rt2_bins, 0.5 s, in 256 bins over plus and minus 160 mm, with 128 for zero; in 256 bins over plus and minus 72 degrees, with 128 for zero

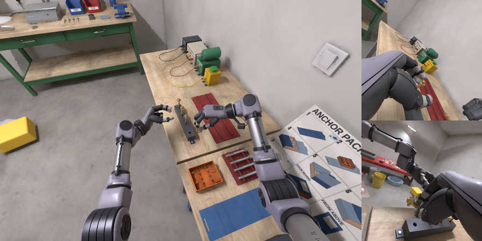R 621 -217 927, 3 51 -86, 43 77 47, 5, tips 15 36 124, 21 55 125, 5 56 125, -12 43 56, -28 40 51. L 721 -103 942, -4 -99 -16, -100 4 0, 36, tips 15 -21 124, 23 -72 125, 5 -72 125, -11 -40 66, -27 -37 60. Base. Head -16 52. Camera 233 -20 1514, 60 -17 -78, -27 -96 0

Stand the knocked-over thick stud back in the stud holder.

0 137 133 130 144 152 111 255 128 128 128 128 128 128 128 128 128 128 128 128 128 128 128 128 128 128 128 128 128 159 128 128 128 128 128 128 128 128 128 128 128 128 128 128 128 128 128 128 128 128
